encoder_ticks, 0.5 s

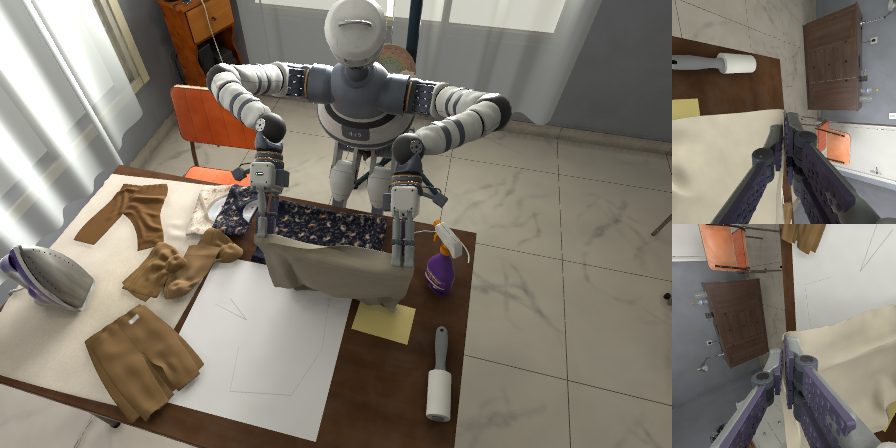R joints 143 22 74 80 -104 -56 -23, 645 -69 297, 80 14 -58, -59 7 -80, 2. L joints 147 37 69 85 -110 -64 -37, 646 244 301, 80 15 -58, 59 -8 80, 2. Torso joints 381. Camera 1167 271 1064, -59 -19 -78, -27 96 -3
3680,2303,2891,2963,859,1410,1791,2,3719,2471,2838,3013,793,1315,1625,2,381

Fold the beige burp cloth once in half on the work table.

3619,2258,2867,2855,849,1479,1755,0,3657,2424,2813,2919,765,1391,1624,0,381
